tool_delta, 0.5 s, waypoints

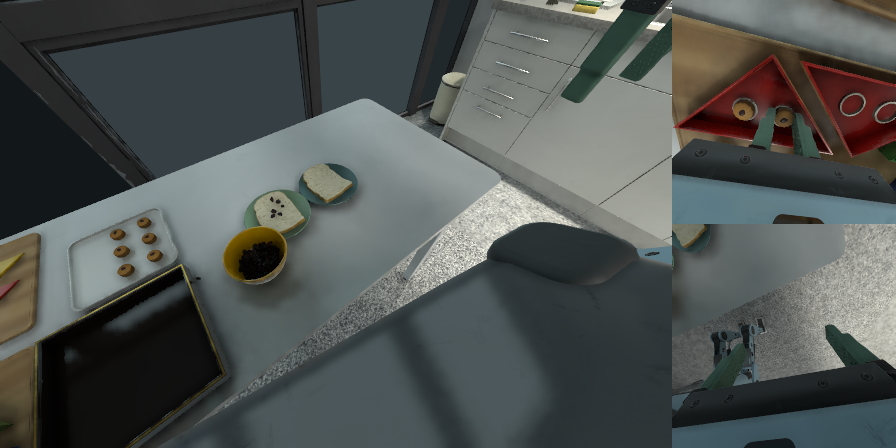R 317 112 288, 0 100 0, 89 0 45, 110. L -743 416 -218, 0 100 0, 80 0 60, 24. Base. Camera 443, 0 81 58, 100 0 0

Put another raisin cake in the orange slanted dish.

R500500500 L500500489500500500515 B500500500
